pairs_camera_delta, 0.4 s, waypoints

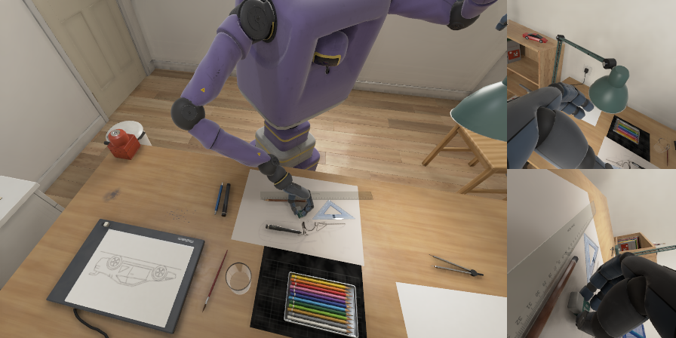R 163 145 794, 8 95 29, 99 -4 -16, 11, tips 16 24 105, 26 52 106, 7 51 106. L 492 -344 490, -73 61 30, -49 -78 39, 83, tips 17 11 104, 26 -92 107, 7 -92 107. Camera 737, -1 -61 -79

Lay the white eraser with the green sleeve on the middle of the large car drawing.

R: position x=-1 y=-2 z=-2 rotation rx=+0.3 ry=-0.2 rz=+0.1 grip=+4 thumb thumb_x=+0 thumb_y=-3 thumb_z=+0 index index_x=+0 index_y=+3 index_z=+0 middle middle_x=+0 middle_y=+3 middle_z=+0 | L: position x=+0 y=+0 z=+0
